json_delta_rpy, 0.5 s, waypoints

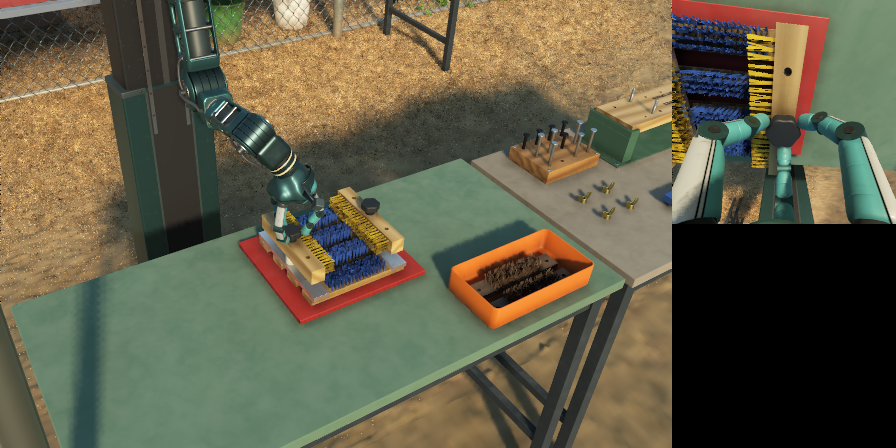R 453 23 127, 0 -1 -100, -48 -88 1, 39, tips 0 -29 152, 23 14 152, -24 14 152. Base. Camera 1438 -613 1044, -63 48 -61, 58 81 4

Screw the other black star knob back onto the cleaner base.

{"arm": {"position": {"x": 1.1, "y": 0.9, "z": 0.5}, "rotation": {"roll": 0.5, "pitch": 0.2, "yaw": 29.5}, "grip": 0.14, "thumb": {"thumb_x": 0.0, "thumb_y": 8.1, "thumb_z": -2.2}, "index": {"index_x": -8.9, "index_y": -5.0, "index_z": -3.3}, "middle": {"middle_x": 10.4, "middle_y": -5.8, "middle_z": -3.8}}}
